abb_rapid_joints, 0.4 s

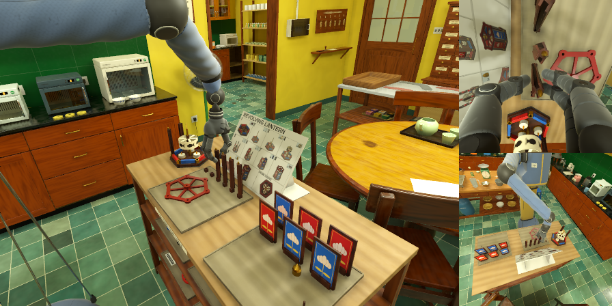R joints 94 24 -124 77 -62 13 -35, 874 -207 135, -6 -1 -100, -100 2 6, 19, tips 0 -21 176, 15 20 177, -15 20 177. Torso joints 898. Base. Camera 307 -1088 679, 52 72 -45, 80 -60 -5
MoveAbsJ [94.5,24.2,-124.2,76.9,-61.9,13.0,-34.7], vmax, fine, tool0;
g_MoveTo 18.9;
Set_thumb [0.0,-21.3,175.7];
Set_index [15.2,20.3,177.3];
Set_middle [-15.2,19.8,177.4];
Set_torso [898.3];
Set_base [0.0,0.0,0.0];

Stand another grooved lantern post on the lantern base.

MoveAbsJ [94.1,24.3,-124.2,76.9,-61.5,12.5,-34.7], vmax, fine, tool0;
g_MoveTo 8.3;
Set_thumb [0.0,-15.7,176.9];
Set_index [15.2,13.5,178.7];
Set_middle [-15.2,13.4,178.6];
